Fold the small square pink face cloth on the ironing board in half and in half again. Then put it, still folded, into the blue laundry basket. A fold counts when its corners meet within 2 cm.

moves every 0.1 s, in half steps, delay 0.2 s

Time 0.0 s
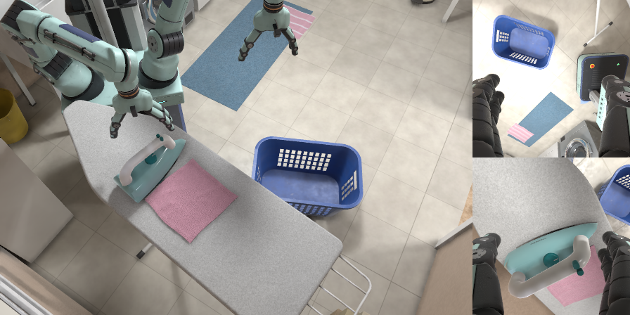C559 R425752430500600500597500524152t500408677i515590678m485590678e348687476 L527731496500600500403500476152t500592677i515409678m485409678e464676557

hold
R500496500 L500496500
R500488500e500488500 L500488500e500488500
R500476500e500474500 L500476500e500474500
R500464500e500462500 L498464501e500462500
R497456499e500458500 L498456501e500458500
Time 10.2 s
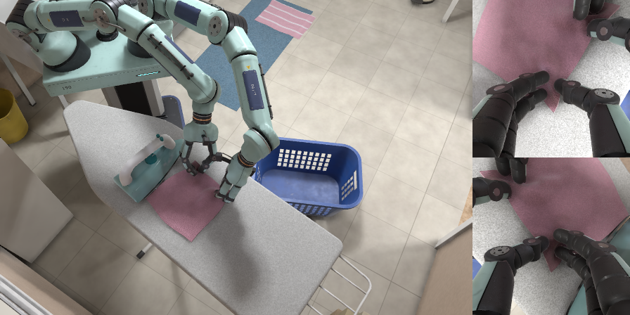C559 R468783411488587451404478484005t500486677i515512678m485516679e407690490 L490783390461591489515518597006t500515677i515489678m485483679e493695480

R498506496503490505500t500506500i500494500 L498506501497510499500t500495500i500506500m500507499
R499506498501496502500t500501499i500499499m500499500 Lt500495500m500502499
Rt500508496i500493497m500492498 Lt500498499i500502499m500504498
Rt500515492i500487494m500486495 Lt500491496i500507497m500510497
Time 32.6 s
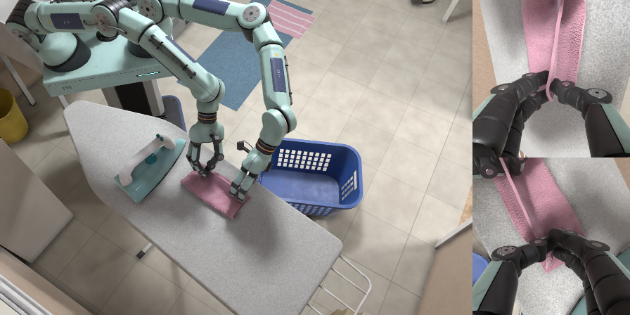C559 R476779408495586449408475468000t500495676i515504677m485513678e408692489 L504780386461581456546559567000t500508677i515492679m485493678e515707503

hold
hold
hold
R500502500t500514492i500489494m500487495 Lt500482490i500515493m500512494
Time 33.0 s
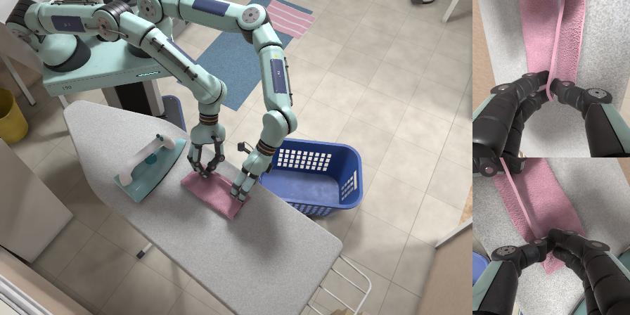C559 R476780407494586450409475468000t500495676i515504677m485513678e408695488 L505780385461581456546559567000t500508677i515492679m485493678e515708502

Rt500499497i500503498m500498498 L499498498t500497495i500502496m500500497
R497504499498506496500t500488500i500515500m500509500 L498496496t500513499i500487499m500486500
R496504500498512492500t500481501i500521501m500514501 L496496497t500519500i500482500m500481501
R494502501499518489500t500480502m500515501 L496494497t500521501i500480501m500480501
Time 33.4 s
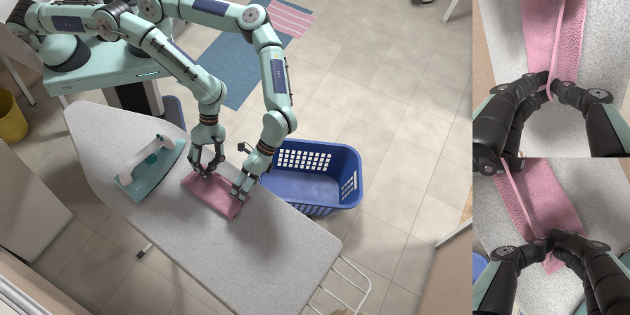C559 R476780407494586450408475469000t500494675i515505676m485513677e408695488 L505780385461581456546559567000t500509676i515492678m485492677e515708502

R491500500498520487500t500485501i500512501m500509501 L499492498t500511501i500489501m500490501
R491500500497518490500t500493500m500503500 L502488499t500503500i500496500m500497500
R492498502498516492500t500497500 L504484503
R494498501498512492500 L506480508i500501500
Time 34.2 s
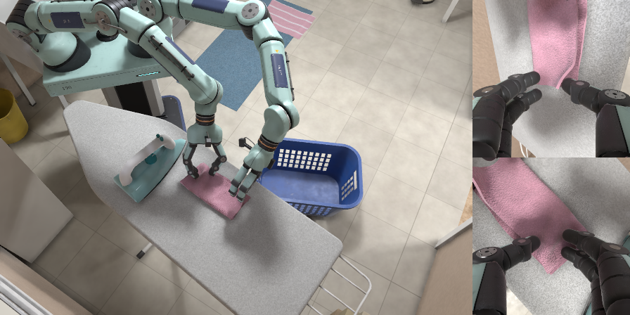C559 R473780408494586449401487490033t500472676i515526678m485527678e408692490 L506774386461581456546559567032t500528676i515474678m485474678e515705503

R499452507499498498500 L507480510503494505500
R501434515501494497500e477446513 L506480508504484513500
R501420526500490496500e473430518 L503482505506474522500
R501410533498488496500e468424526 L498488501509468527500
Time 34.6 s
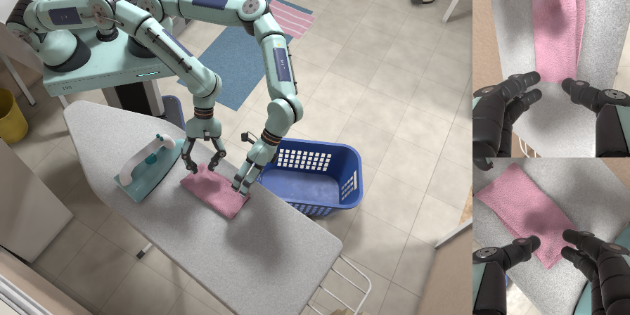C559 R473772408495586449401488489033t500472676i515526678m485527678e407687491 L508770388460580455541559569031t500528676i515474678m485474678e515702505

R499406538498486496500 L496492500510464531500
R493404541500484496500 L495494498509460533500e514510524
R485410543500482496500 L495494498509460533500
R468426544497480495500 L493496499512464534500
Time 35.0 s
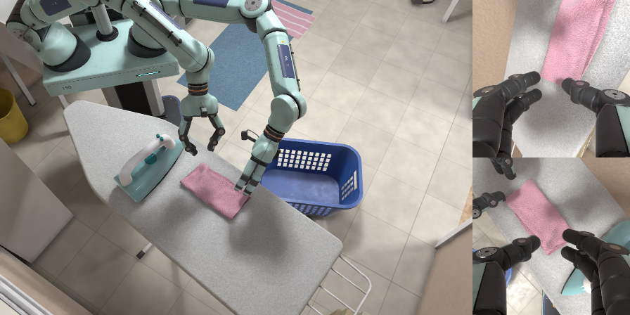C559 R473752416504585448403491479033t500472676i515526678m485527678e399671496 L507768388456575450510560580031t500528676i515474678m485474678e517702508

R451444546497480493500 L495498498512466534500
R438456546497480493500 L495502498509468533500
R430460547497480495500 L495504498510468535500
R424462550497480495500 L494506496513468536500
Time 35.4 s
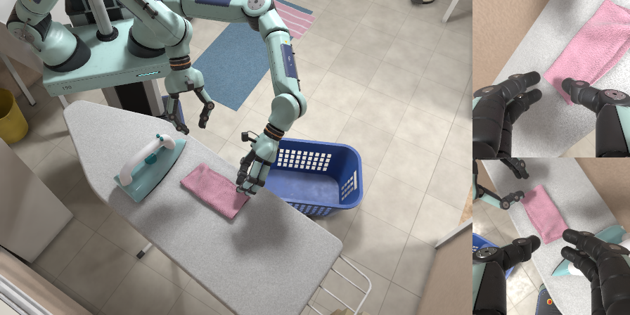C559 R465737425516584448407496465033t500472676i515526678m485527678e385652504 L506767388453567443473550582031t500528676i515474678m485474678e519704512

R421462552495478494500 L494506496513468536500
R428466548495478494500 L495504498511470532500
R443472539498484496500 L496502500509476527500
R463484525499490498500 L497502499504484518500
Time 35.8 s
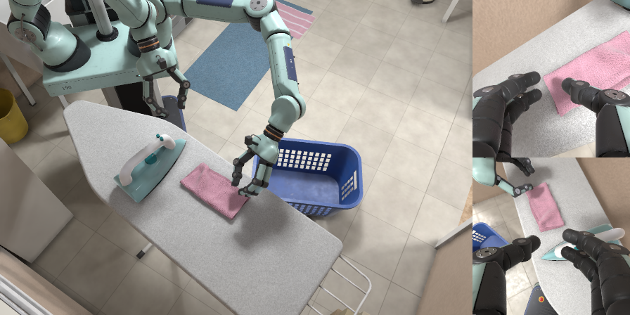C559 R449729436529580448414499450033t500472676i515526678m485527678e363635512 L505768387450560437442532575031t500528676i515474678m485474678e521707515

R484494508 L499502498502492508500e506512508
L500500500
R502500499501500502500
R500500500
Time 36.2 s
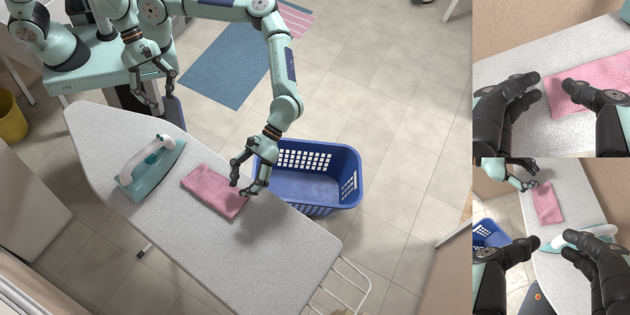C559 R443726440534579450417500444033t500472676i515526678m485527678e350630515 L504768387451556434432522570031t500528676i515474678m485474678e522708518

hold
hold
L496522500
L492544497500502500500
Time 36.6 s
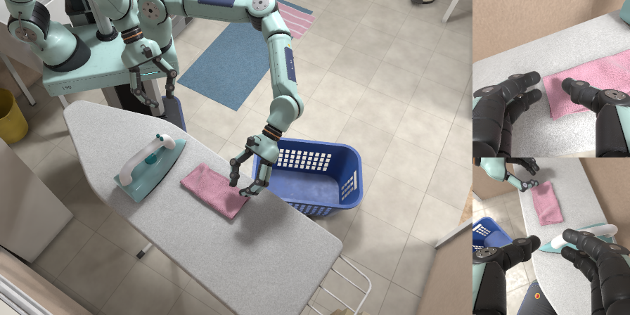C559 R443726440534580450417500444033t500472676i515526678m485527678e351630515 L504768387451556434432523570031t500528676i515474678m485474678e522709518

L492552497
L496550497
L497540499
L498530501
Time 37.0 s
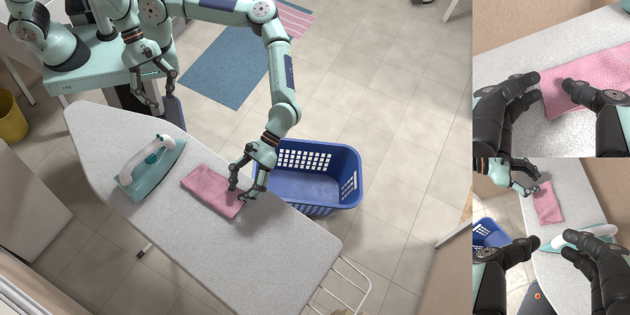C559 R443726440534580450417500444033t500472676i515526678m485527678e351630515 L503777386450556434433522570031t500528676i515474678m485474678e522713517

L498516501
hold
L500500500
hold
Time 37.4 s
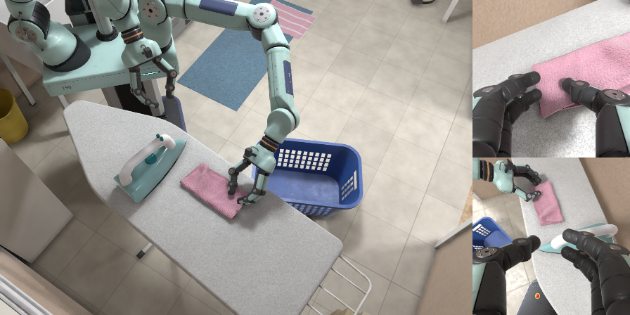C559 R443726440534580450417500444033t500472676i515526678m485527678e351630515 L503782386450556434433523570031t500527676i515474678m485474678e523718516

hold
L500502500
Lt500500501
L500502500
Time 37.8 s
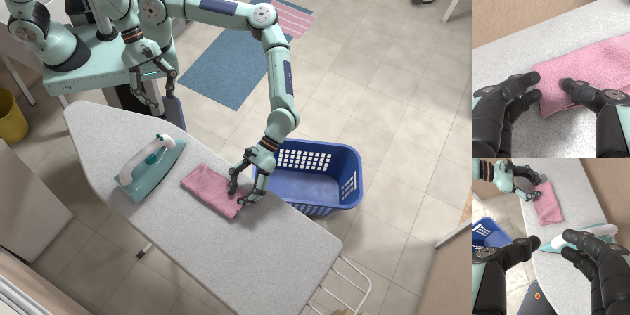C559 R443726440534580450417500444033t500472676i515526678m485527678e351630515 L503782386450556434433523570031t500527676i515474678m485474678e523718516

L500502500
hold
L499504498
Lt500501500
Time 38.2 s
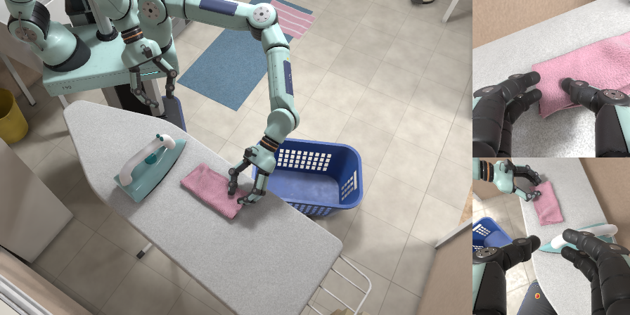C559 R443726440534580450417500444033t500472676i515526678m485527678e351630515 L503782386450556434433522570031t500527677i515474678m485474678e523718516

hold
hold
L500502500t500496500i500503500m500504500
L500502500497500499500t500495500i500505500m500505500
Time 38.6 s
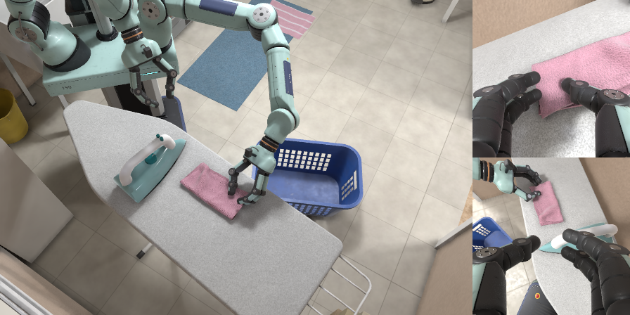C559 R443726440534580450417500444033t500472676i515526678m485527678e351630515 L503783386450556434433522570031t500527677i515474678m485474678e523718516

L500504500496502497500t500495500m500505500
L500504500496504495500t500494500i500505500m500506500
L500502500495504494500t500494500i500505500m500506500
L500504500495504494500t500494500i500505500m500506500
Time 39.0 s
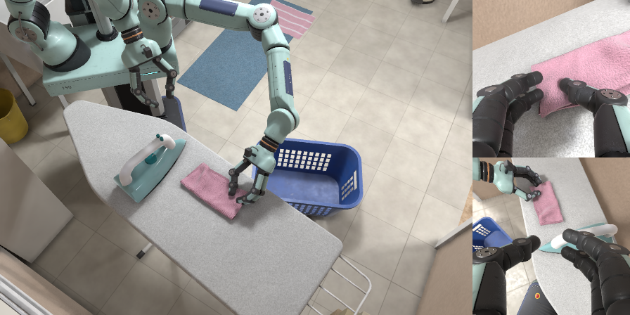C559 R443726440534580450417500444033t500472676i515526678m485527678e351630515 L503783386450556434434524571023t500524677i515478678m485477679e523718516

L500504500496506491500t500494499i500505500m500507499
L500504500496506491500t500494499i500505500m500507499
L500504500494508492500t500494499i500505500m500507499
L502504499491508491500t500495500i500505500m500507499
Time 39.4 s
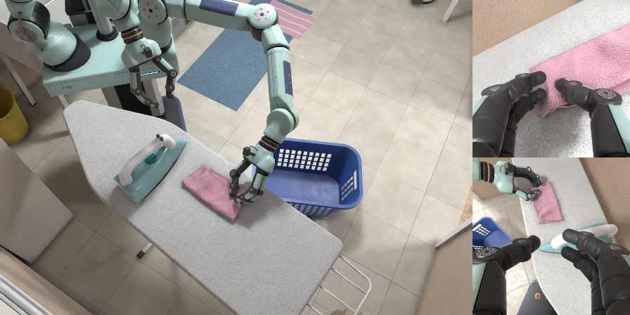C559 R443726440534580450417500444033t500472676i515526678m485527678e351630515 L502783386450556434438530572012t500517677i515484678m485482679e523719516

L502504499492508488500t500495500i500505500
L501504502492510488500t500495500i500505500m500506499
L501506502493508490500t500494500i500505500m500507500
L500506500496504495500t500494500i500505500
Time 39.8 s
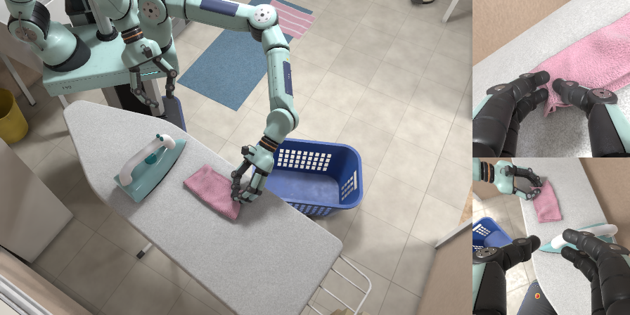C559 R443726440534580450417500444033t500472676i515526678m485527678e351630515 L502783386450556434445539574002t500512677i515490678m485486679e523720517

Lt500494499i500505500m500502499
Lt500494497i500504498m500507497
Lt500486493i500509495m500514494
L500494500499500498500t500480490i500514493m500520492
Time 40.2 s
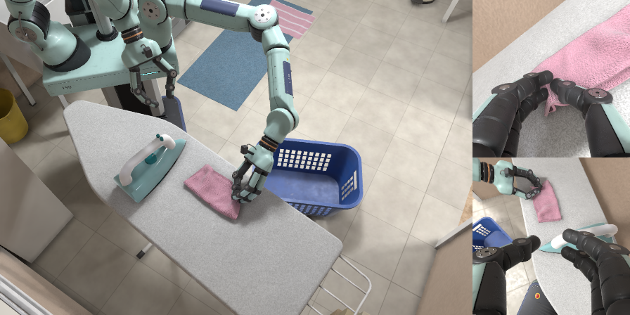C559 R443726440534580450417500444033t500472676i515526678m485527678e351630515 L502783387450555434448542574000t500509678i515494679m485486680e523720517

L498484501499500494500t500479489i500515493m500521491
L492472506494500483500
L483460511489502468500
L478460515484504454500
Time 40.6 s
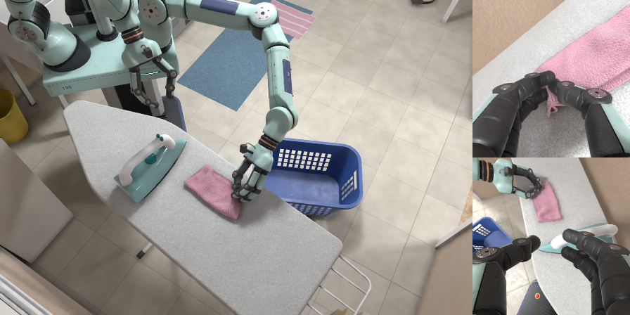C559 R443726440534580450417500444033t500472676i515526678m485527678e351630515 L502781387452557433450545574000t500507676i515497677m485488679e523718518

L477466516481506447500e486404522
L475474517481508447500
L478480515484510452500
L482486513487510460500
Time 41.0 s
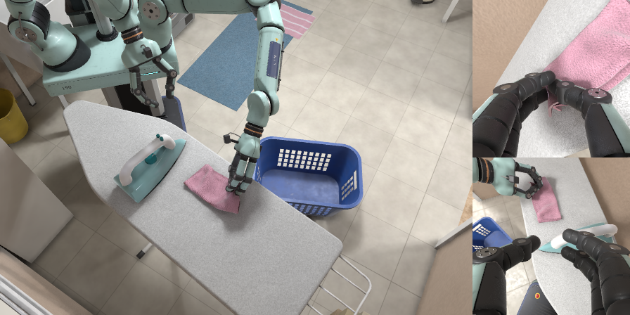C559 R443726440534580450417500444033t500472676i515526678m485527678e351630515 L498773390470562427472567569000t500506676i515497677m485488679e522701523

L485492510487510464500
L485494510487510464500
L484494512488512461500e432414462
L486490511487512460500e437428466
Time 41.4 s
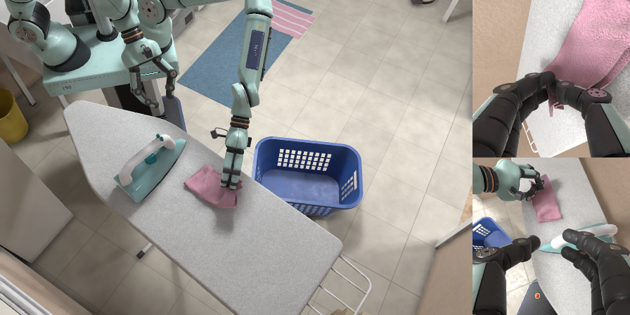C559 R443726440534580450417500444033t500472676i515526678m485527678e350630515 L494771392483561422500579562000t500506676i515497677m485488679e514681520

L488492512485512460500e446448471
L486496516484514454500e448458470
L480496519482518444500
L477498520479524439500
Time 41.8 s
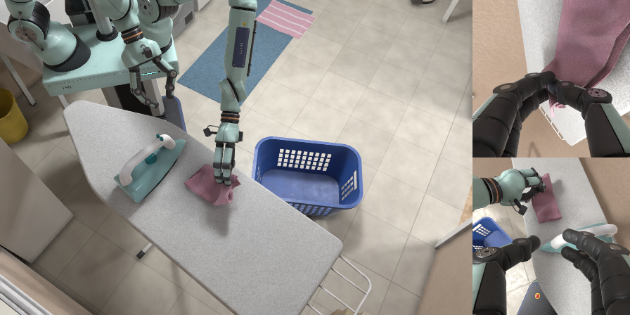C559 R443726440534580450417500444033t500472676i515526678m485527678e351630515 L491769395493556417530580552000t500506676i515497677m485489679e501667513

L477504520478530437500
L476512523479534439500
L475514526481536438500
L473516527481538438500
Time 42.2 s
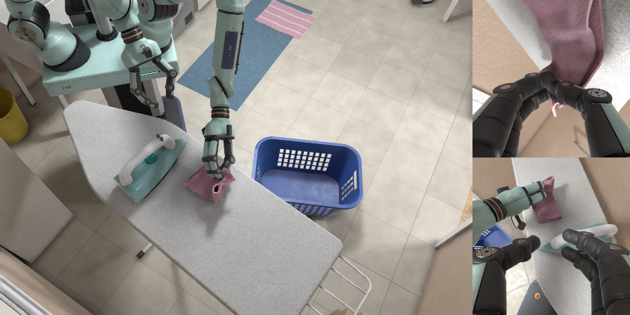C559 R443726440534580450417500444033t500472676i515526678m485527678e351630515 L487769399499545411572563531000t500506676i515497677m485489679e493662507

L469520528482542440500
L469528528483540446500
L469534528487538455500
L472534525491530467500
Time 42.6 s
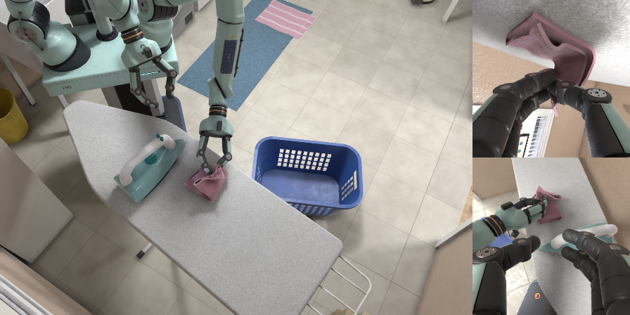C559 R443726440534580450417500444033t500472676i515526678m485527678e351630515 L480773405491535407597525499000t500506676i515497677m485489679e493665503

L477530518494520478500
L487520511497512488500
L495508504
hold
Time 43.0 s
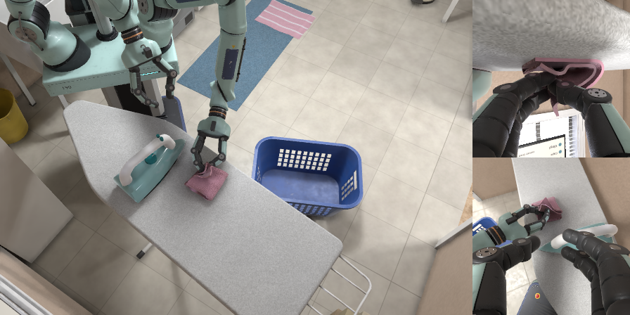C559 R443726440534580450417500444033t500472676i515526678m485527678e351630515 L475780409480533408598502480000t500506676i515497677m485489679e495671498

hold
hold
L501498497t500482490i500512494m500518492
L501496497t500492494i500503497m500509495
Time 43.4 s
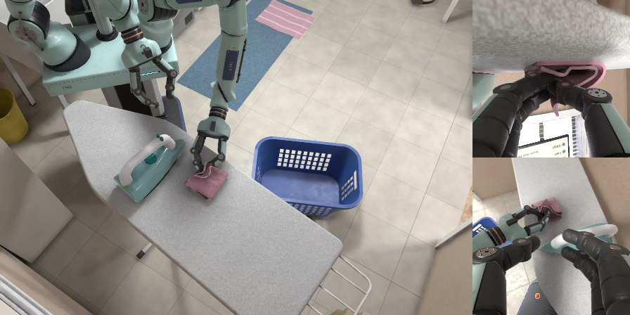C559 R443726440534580450417500444033t500472676i515526678m485527678e351630515 L474780410479533408598501478000t500506676i515497677m485489679e496672498

L502494499t500509499i500489500m500495498
L504494498t500517500i500486500m500487499
Lt500520502m500486500
Li500485502m500488501
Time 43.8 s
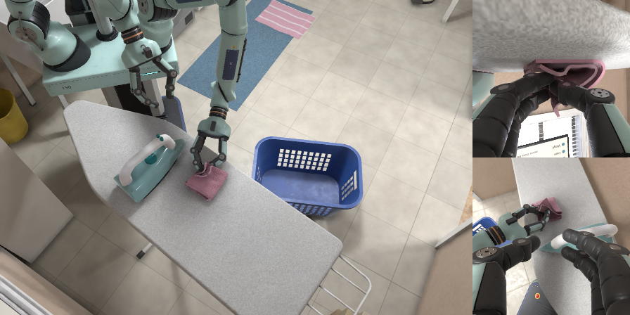C559 R443726440534580450417500444033t500472676i515526678m485527678e351630515 L475779409479533408598501478000t500510675i515494676m485487677e496672498

L500498500t500506501m500495501
L502498504
L507498510
L513498518m500501500
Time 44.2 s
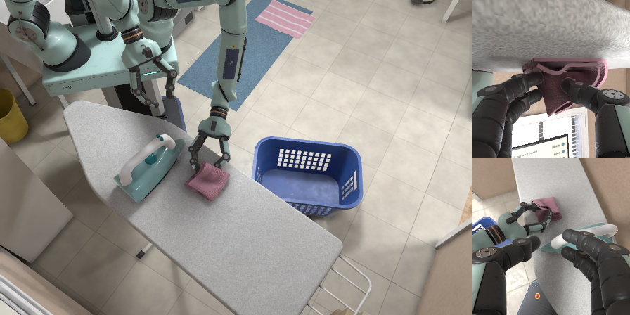C559 R443726440534580450417500444033t500472676i515526678m485527678e351630515 L475779409479533408598501478028t500527677i515477678m485475678e495671498

L519500526
L524500531
L525498532
L525496532
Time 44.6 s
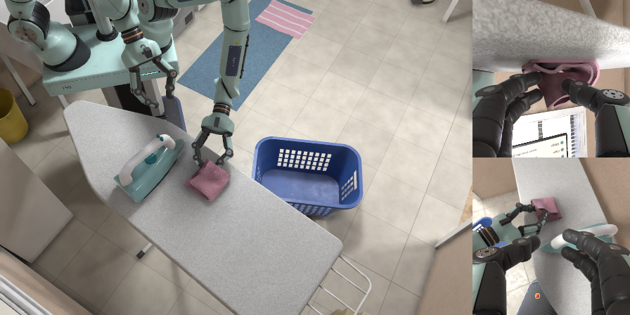C559 R443726440534580450417500444033t500472676i515526678m485527678e351630515 L478779414479533408598501479028t500527677i515476678m485475678e497670501

L526494532
L526494530
L520496528
L515496522
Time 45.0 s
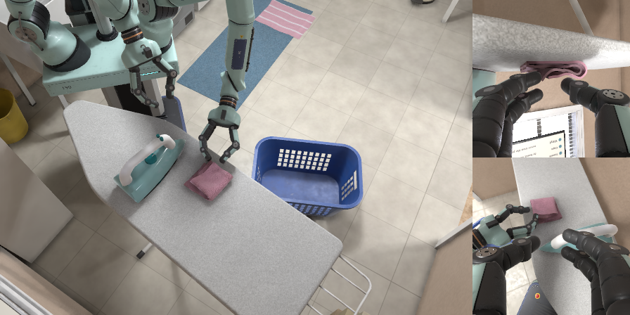C559 R443726440534580450417500444033t500472676i515526678m485527678e351630515 L484778421479533408598501479028t500527677i515476678m485475678e499669506

L511496513
hold
hold
hold
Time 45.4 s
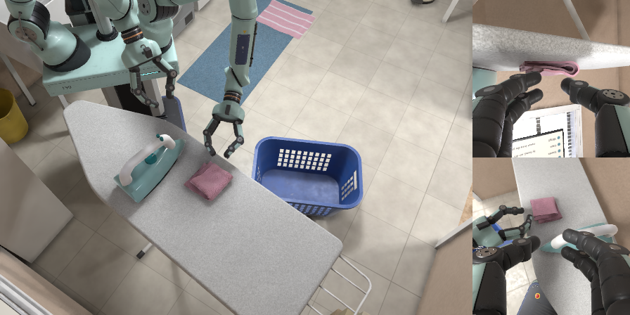C559 R443726440534580450417500444033t500472676i515526678m485527678e351630515 L487777425479533408598501478028t500527677i515476678m485475678e500668509

L513496485
L530490470
L541486460
L547484455
